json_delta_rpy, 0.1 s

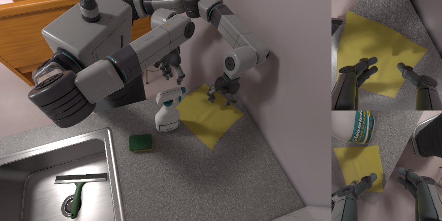R 477 -8 1042, 21 -8 -98, -92 32 -22, 43, tips 0 -30 146, 12 29 147, -12 29 147. L 693 22 976, 3 -3 -100, 100 2 3, 43, tips 0 32 146, 12 -28 147, -12 -28 147. Camera 664 -423 1602, -23 41 -88, 88 47 -1

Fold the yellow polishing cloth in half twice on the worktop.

{"right": {"position": {"x": 21.7, "y": -0.9, "z": 1.4}, "rotation": {"roll": 0.6, "pitch": 1.9, "yaw": 0.4}}, "left": {"position": {"x": -2.5, "y": 4.1, "z": 2.8}, "rotation": {"roll": 0.6, "pitch": 0.3, "yaw": -3.8}, "thumb": {"thumb_x": 0.0, "thumb_y": -1.5, "thumb_z": 0.3}}}
